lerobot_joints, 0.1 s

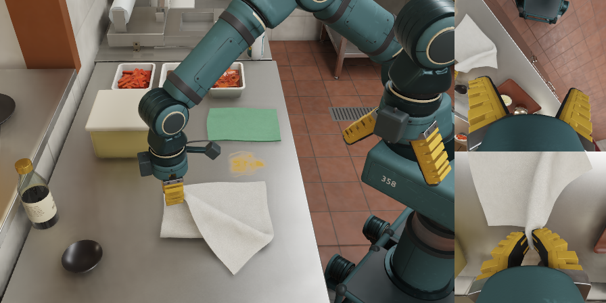R joints 12 39 -12 82 -14 53 18, 591 -398 114, 0 0 -100, 51 86 0, 6. L joints -38 26 -1 93 -16 74 43, 463 -46 335, 0 0 -100, 0 100 0, 87. Torso joints 111. Camera 965 105 752, -55 -52 -65, -69 73 0
{"right_j1.pos": 11.9, "right_j2.pos": 38.7, "right_j3.pos": -11.6, "right_j4.pos": 82.4, "right_j5.pos": -14.3, "right_j6.pos": 53.1, "right_j7.pos": 18.3, "right_grip.pos": 7, "left_j1.pos": -38.0, "left_j2.pos": 26.1, "left_j3.pos": -1.0, "left_j4.pos": 93.0, "left_j5.pos": -16.1, "left_j6.pos": 73.9, "left_j7.pos": 43.3, "left_grip.pos": 100, "t1.pos": 110.9}

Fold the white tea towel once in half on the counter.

{"right_j1.pos": 12.9, "right_j2.pos": 38.5, "right_j3.pos": -11.7, "right_j4.pos": 82.8, "right_j5.pos": -14.3, "right_j6.pos": 52.7, "right_j7.pos": 17.3, "right_grip.pos": 8, "left_j1.pos": -38.0, "left_j2.pos": 26.1, "left_j3.pos": -1.0, "left_j4.pos": 93.0, "left_j5.pos": -16.1, "left_j6.pos": 73.9, "left_j7.pos": 43.3, "left_grip.pos": 100, "t1.pos": 110.9}
